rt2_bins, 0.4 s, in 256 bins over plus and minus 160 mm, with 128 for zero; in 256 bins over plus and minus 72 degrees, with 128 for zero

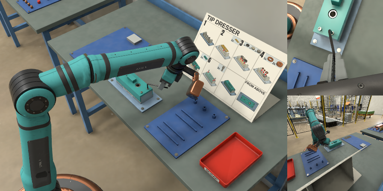R 619 -265 100, -11 41 -90, 98 20 -3, 4. Camera -176 -740 1018, 56 40 -72, 52 -85 -7

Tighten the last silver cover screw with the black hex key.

0 129 129 136 128 128 128 255
